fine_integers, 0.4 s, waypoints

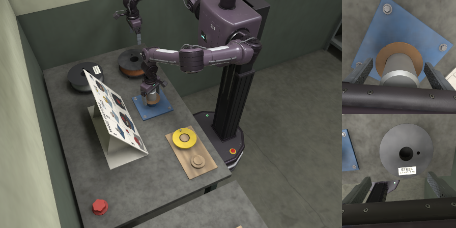R 421 -293 251, 0 0 -100, -1 -100 0, 110. L 454 -2 59, -1 1 -100, 89 45 0, 100. Base. Camera 808 977 1173, -28 -57 -77, -90 43 1
42139,-29257,25078,-31401,135,45,11000,45435,-206,5935,-16412,-26689,-49,10040,0,0,0

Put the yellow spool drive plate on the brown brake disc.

42121,-29276,25082,-31411,136,46,11000,45186,927,14859,-18216,-25588,48,10040,4,-8,-4
